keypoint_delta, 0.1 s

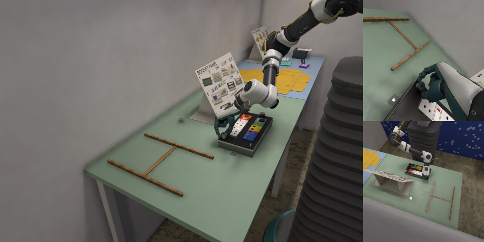R 156 533 842, 0 100 0, -93 0 37, 7, tips 0 31 124, 30 61 125, 7 44 69, -10 41 63, -21 41 56. Base. Camera 599, -2 48 87, 100 4 0

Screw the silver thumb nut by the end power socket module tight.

R500500500493500503506500498t509513499i494486496m500500499r500500500l500500500 B500500500
